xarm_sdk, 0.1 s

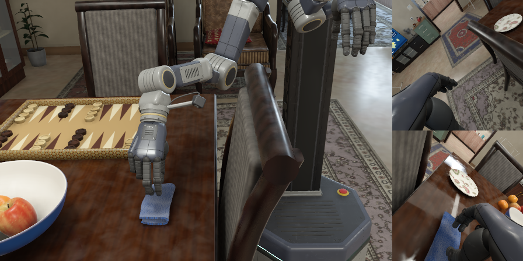R 598 -483 797, 10 -1 -99, 99 -11 10, 36, tips 15 21 124, 24 72 125, 6 72 125, -10 40 66, -22 39 60. L 424 -61 1057, 0 0 -100, -100 0 0, 96, tips 15 12 123, 21 -106 124, 4 -106 125, -13 -107 122, -28 -104 102. Camera 1323 -343 1316, -88 -6 -47, -4 100 -5
right.set_servo_cartesian([597.8, -483.3, 796.9, 174.2, 0.0, 83.8])
right.set_gripper_position(321)
right.move_thumb(15.3, 21.0, 124.0)
right.move_index(23.6, 72.2, 125.0)
right.move_middle(6.4, 72.3, 124.7)
right.move_ring(-10.0, 40.2, 65.6)
right.move_little(-21.7, 38.8, 59.5)
left.set_servo_cartesian([424.3, -60.9, 1056.7, 179.9, 0.1, -90.0])
left.set_gripper_position(850)
left.move_thumb(15.1, 12.0, 123.1)
left.move_index(21.1, -105.7, 124.2)
left.move_middle(4.0, -106.2, 125.3)
left.move_ring(-12.5, -106.9, 121.6)
left.move_little(-28.1, -104.4, 102.2)

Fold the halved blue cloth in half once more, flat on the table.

right.set_servo_cartesian([605.7, -493.4, 787.9, 179.3, 0.1, 85.3])
right.set_gripper_position(289)
right.move_thumb(15.3, 22.9, 124.0)
right.move_index(23.6, 71.2, 125.0)
right.move_middle(6.4, 71.3, 124.7)
right.move_ring(-10.0, 40.2, 65.7)
right.move_little(-20.7, 38.8, 58.5)
left.set_servo_cartesian([424.1, -60.9, 1056.8, 180.0, 0.1, -90.0])
